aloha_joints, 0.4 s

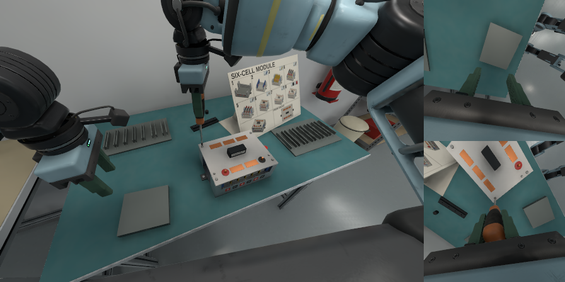R joints 136 12 -93 77 -71 98 -10, 518 -29 253, -1 -3 -100, -97 25 0, 29. L joints 123 50 -79 128 105 -100 2, 371 195 192, -1 0 -100, -98 -21 1, 52. Torso joints 420. Base. Head -9 47. Camera 186 -12 477, 67 -10 -73, -15 -99 0
[2.151, 0.867, -1.384, 2.240, 1.835, -1.745, 0.043, 0.48, 2.376, 0.204, -1.618, 1.347, -1.232, 1.707, -0.168, 0.26, 0.420, 0.000, 0.000, 0.000, -0.151, 0.821]

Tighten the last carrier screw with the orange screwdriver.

[2.155, 0.867, -1.382, 2.240, 1.838, -1.747, 0.044, 0.48, 2.325, 0.203, -1.533, 1.343, -1.306, 1.755, -1.080, 0.00, 0.419, 0.000, 0.000, 0.000, -0.151, 0.821]
